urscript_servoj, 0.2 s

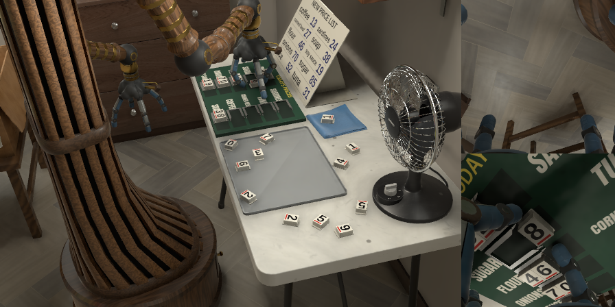R joints -8 18 -34 79 10 -93 -126, 567 75 775, 0 0 -100, -97 23 0, 60, tips 0 -40 179, 146 0 157, 0 40 179, -146 0 157. L joints -1 -30 23 89 13 -62 65, 198 419 567, 0 0 -100, 0 -100 0, 195, tips 0 110 179, 110 0 179, 0 -110 179, -110 0 179. Torso joints 508. Base. Camera -242 -1572 1774, 31 75 -58, 90 -44 -8
servoj([-0.1340, 0.3171, -0.5955, 1.3741, 0.1764, -1.6316, -2.1961]) # right
rq_move(177) # right
set_thumb([0.000, -0.040, 0.179]) # right
set_index([0.146, 0.000, 0.157]) # right
set_middle([0.000, 0.040, 0.179]) # right
set_ring([-0.146, 0.000, 0.157]) # right
servoj([-0.0228, -0.5256, 0.4078, 1.5605, 0.2260, -1.0818, 1.1283]) # left
rq_move(0) # left
set_thumb([0.000, 0.110, 0.179]) # left
set_index([0.110, 0.000, 0.179]) # left
set_middle([0.000, -0.110, 0.179]) # left
set_ring([-0.110, 0.000, 0.179]) # left
set_torso([0.508])
set_base([0.000, 0.000, 0.0000])

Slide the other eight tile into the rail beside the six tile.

servoj([-0.1325, 0.3072, -0.5974, 1.3864, 0.1716, -1.6352, -2.1942]) # right
rq_move(178) # right
set_thumb([0.000, -0.040, 0.178]) # right
set_index([0.145, 0.000, 0.158]) # right
set_base([0.000, 0.000, 0.0001])
